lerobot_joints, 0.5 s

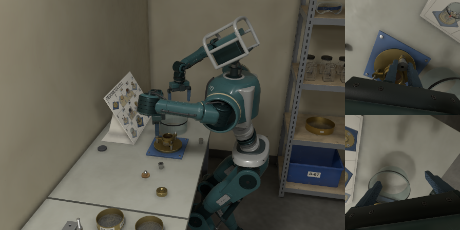R joints 125 57 -125 124 -77 76 -71, 369 -235 141, 0 0 -100, -75 -66 0, 110. L joints 104 27 -110 110 98 -73 100, 398 72 89, 0 0 -100, 35 -94 0, 24. Torso joints 343. Base. Camera -175 1576 989, 28 -85 -45, -95 -30 -1
{"right_j1.pos": 125.3, "right_j2.pos": 56.8, "right_j3.pos": -124.7, "right_j4.pos": 124.3, "right_j5.pos": -76.6, "right_j6.pos": 76.4, "right_j7.pos": -70.8, "right_grip.pos": 100, "left_j1.pos": 104.5, "left_j2.pos": 26.8, "left_j3.pos": -110.3, "left_j4.pos": 110.2, "left_j5.pos": 97.7, "left_j6.pos": -72.9, "left_j7.pos": 100.5, "left_grip.pos": 22, "t1.pos": 342.5, "forward.pos": 0.0, "left.pos": 0.0, "turn_left.pos": 0.0}

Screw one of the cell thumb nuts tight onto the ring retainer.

{"right_j1.pos": 125.2, "right_j2.pos": 56.8, "right_j3.pos": -124.7, "right_j4.pos": 124.3, "right_j5.pos": -76.7, "right_j6.pos": 76.3, "right_j7.pos": -70.9, "right_grip.pos": 100, "left_j1.pos": 102.1, "left_j2.pos": 27.3, "left_j3.pos": -107.7, "left_j4.pos": 109.7, "left_j5.pos": 96.4, "left_j6.pos": -75.2, "left_j7.pos": 36.7, "left_grip.pos": 0, "t1.pos": 342.9, "forward.pos": -0.2, "left.pos": -0.2, "turn_left.pos": 0.0}
